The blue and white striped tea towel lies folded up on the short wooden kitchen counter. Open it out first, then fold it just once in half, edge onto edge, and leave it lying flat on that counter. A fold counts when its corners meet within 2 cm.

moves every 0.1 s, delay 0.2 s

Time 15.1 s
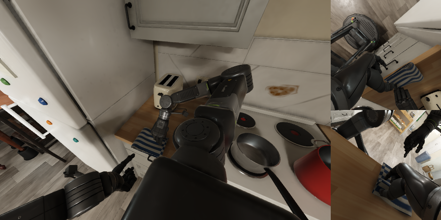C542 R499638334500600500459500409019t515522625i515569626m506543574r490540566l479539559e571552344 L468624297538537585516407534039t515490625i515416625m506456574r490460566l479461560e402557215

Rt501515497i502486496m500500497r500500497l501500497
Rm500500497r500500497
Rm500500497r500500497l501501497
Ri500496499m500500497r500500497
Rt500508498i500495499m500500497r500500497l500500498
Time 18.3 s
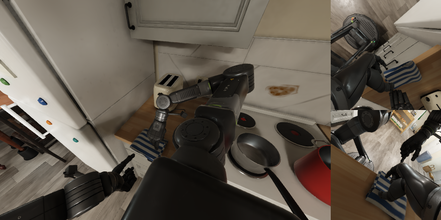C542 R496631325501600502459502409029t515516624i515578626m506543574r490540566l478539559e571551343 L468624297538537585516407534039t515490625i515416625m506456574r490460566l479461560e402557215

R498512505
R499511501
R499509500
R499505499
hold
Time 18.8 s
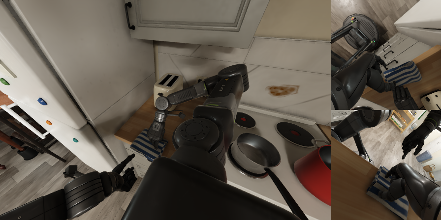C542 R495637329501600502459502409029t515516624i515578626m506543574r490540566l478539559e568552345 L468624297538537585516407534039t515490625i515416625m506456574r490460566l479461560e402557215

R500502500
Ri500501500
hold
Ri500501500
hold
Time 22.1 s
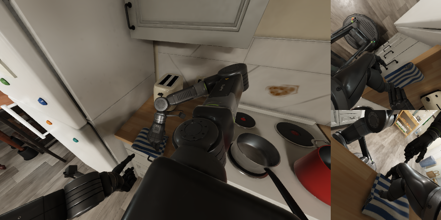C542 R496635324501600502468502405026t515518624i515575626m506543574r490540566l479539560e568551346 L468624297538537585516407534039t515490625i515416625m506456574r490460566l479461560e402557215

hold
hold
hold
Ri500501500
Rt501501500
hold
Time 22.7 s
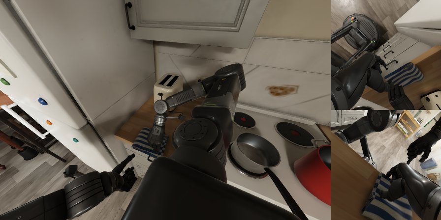C542 R496638324500600502470502405026t515518624i515575625m506543574r490540566l479539560e566552347 L468624297538537585516407534039t515490625i515416625m506456574r490460566l479461560e402557215

Rt501505500i500495500
hold
R499501500500500500500t500505500i500495500
R499501500499500500500t500505500i500494500
Rt500505500i500494500
Rt500505500i500493500
R499501500499501500500t500506500i500492500
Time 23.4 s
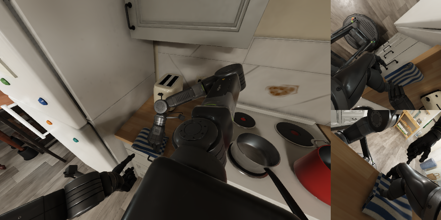C542 R496638324500600501470501404020t515522625i515573626m506543574r490540566l479539560e566552347 L468624297538537585516407534039t515490625i515416625m506456574r490460566l479461560e402557215

Ri501491499
R500501500499500500500t500507499i501490499
Rt500508499i501491499
hold
Ri500497499
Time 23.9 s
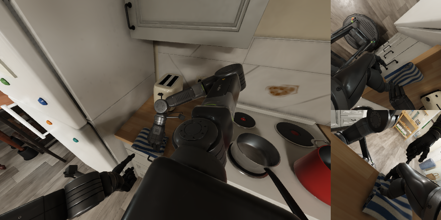C542 R496638324500600499470499405013t515526625i515565626m506543574r490540566l479539560e566552347 L468624297538537585516407534039t515490625i515416625m506456574r490460566l479461560e402557215

Rt501506500
R500501500501500500500
Rt501503499i501497499
R499502499501500499500t501507498i501492498m500500499l500500499
Rt501511497i502488497m500500497r500500497l500500498
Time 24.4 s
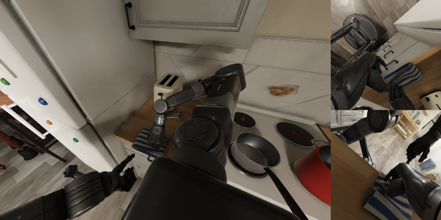C542 R496638324500600500470500404008t514530625i515564626m506543574r490540566l479539560e566552347 L468624297538537585516407534039t515490625i515416625m506456574r490460566l479461560e402557215

Rt502513496i502487496l501500497
Rm500500497r500500497
R500500499m500500497r500500497l501501497
Rt501506498i500496499m500500497
Rm500500497r499500497l500500498
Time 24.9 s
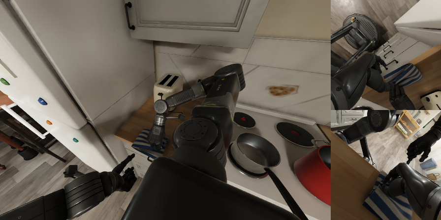C542 R496638324500600501470501404000t515537623i517553623m506543571r491540562l479539556e566552347 L468624297538537585516407534039t515490625i515416625m506456574r490460566l479461560e402557215

Rm500500497r499500497l500500498
Rm500500497l500500498
Rm500500497r500501498l500501498
Rm500500497r500501498
Rl500501499
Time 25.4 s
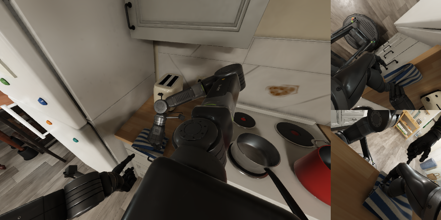C542 R496638324500600501470501404000t515537623i517553623m506544566r490540558l479540553e566552347 L468624297538537585516407534039t515490625i515416625m506456574r490460566l479461560e402557215

Rt502507499m500501498r500501499l500501499
R498492499
R497481500501500500500r500502499l500501499
R494470503503501499500t501507498i501495499e510501494
R491464506504501499500i501494498e508502495
R484461509504501499500
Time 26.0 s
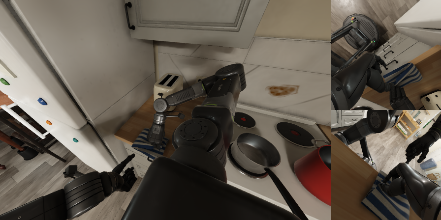C542 R496636324500600501470501404000t515538623i517554624m507545563r490542557l478541551e567552346 L468624297538537585516407534039t515490625i515416625m506456574r490460566l479461560e402557215

R478461513504502498500t501508497
R471465518505503498500i501494498
R466469522505503498500
R463476524505503500500
R462482525506504501500
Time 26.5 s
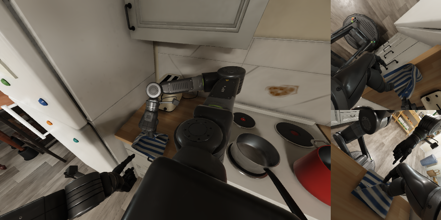C542 R488618330502600508468508406000t515538623i517553624m507545563r490543556l478542551e565554348 L468625297538537585516407534039t515490625i515416625m506456574r490460566l479461560e402558215

R461490527507504502500
R461497527507504504500
R462505528508504505500
R465513528509503506500
R470521526509502507500t501508498
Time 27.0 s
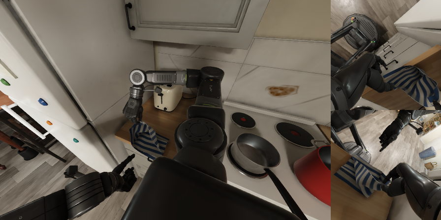C542 R467609345502598519461518410000t515538623i517554624m507545563r490543556l478542551e549558356 L468625297538537585516407534039t515490625i515416625m506456574r490460566l479461560e403557215

R475527523508501508500e488502504
R481531519507501508500
R487534516505501508500i501493498
R493533511504500506500
R496527507503500505500
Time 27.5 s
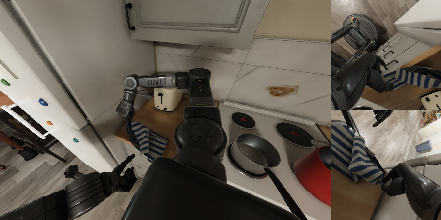C542 R452621359492595532455525414000t515538624i517554624m507545563r490543556l478542551e539560358 L468625297538537585516407534039t515490625i515416625m506456574r490460566l479461560e403558215

R499517503t501509497i501492497
R501507501
R500500499501499501500
hold
hold
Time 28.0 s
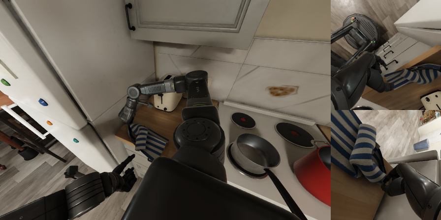C542 R449632363486593535453525415000t515538624i516554624m507545563r490543556l478542551e538563358 L468625297538537585516407534039t515490625i515416625m506456574r490460566l479461560e403558215

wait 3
Rt501505498i501496498m500500501r500500501l501499501
Rt500493500i499509501m500498504r500497503l501498504
Rt500482501i499520501m500498507r500497506l500499505
Rt500480501i499521501m500499506r500499505l500498505
Ri499514500m500500504r500500504l500499502
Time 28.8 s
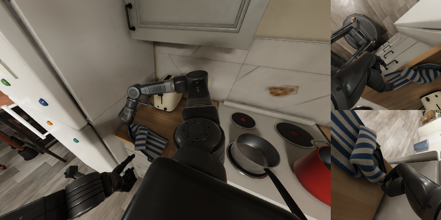C542 R449632363485592535453525415001t515535623i516558625m507543565r490541558l479540553e538563358 L468625297538537585516407534039t515490625i515416625m506456574r490460566l479461560e403558215

Rm500501505r500500502l500500502
Rr500500502l501500502
Rr500500502
Rr500500502l500500502
Rr500500502l500500501
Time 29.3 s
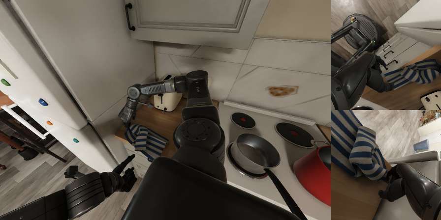C542 R449632363485592535453525415027t515518624i515576625m507543573r490540563l478540558e538563358 L468625297538537585516407534039t515490625i515416625m506456574r490460566l479461560e403558215

Rl500500501
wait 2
R500498499
R501490499499500499500
R502479499498500499500
R505468498496500499500
R510462495495499498500
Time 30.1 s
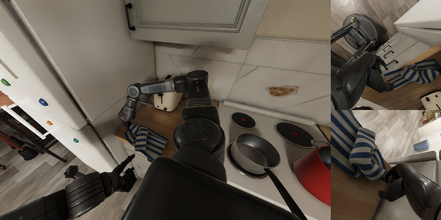C542 R449630363485593535454524415028t515517624i515576625m507544574r490540566l478539560e539562358 L468625297538537585516407534039t515490625i515416625m506456574r490460566l479461560e403558215

R519461488493498496500
R528464480492497495500
R536472473492496495500
R540482469492496494500
R540493466492497494500
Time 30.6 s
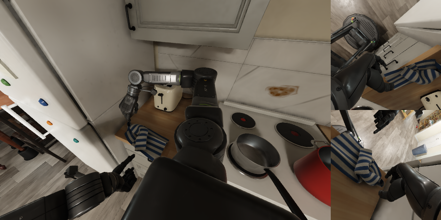C542 R459612357489597524458517411028t515517624i515576625m507544574r490540566l478539560e545559357 L468625297538537585516407534039t515490625i515416625m506456574r490460566l479461560e403558215

R540502463492497494500
R539509462493497495500
R537513462493497495500
R536518464494497496500e525495485
R535522467495498497500e526496483
